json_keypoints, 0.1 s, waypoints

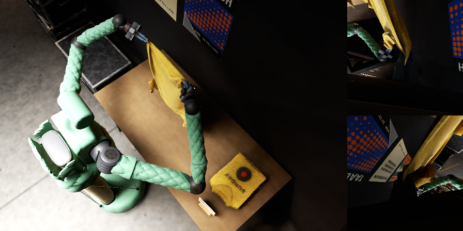R 697 -206 732, 47 82 -31, -65 10 -75, 4. L 696 188 763, 30 -92 -25, 85 14 50, 5. Base. Camera 95 -910 2184, 26 36 -90, 78 -62 -3
{"right": {"points": [640.4, -304.4, 769.0, 705.1, -206.7, 740.7, 689.7, -204.4, 723.0]}, "left": {"points": [660.1, 298.5, 793.3, 706.9, 189.9, 769.3, 686.0, 186.4, 757.0]}, "base": [0.0, 0.0, 0.000]}

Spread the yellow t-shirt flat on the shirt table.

{"right": {"points": [640.7, -304.8, 769.4, 703.9, -206.8, 739.7, 690.9, -205.0, 724.6]}, "left": {"points": [659.9, 298.4, 793.4, 705.0, 189.6, 768.4, 688.0, 186.7, 758.3]}, "base": [0.2, 0.0, 0.000]}
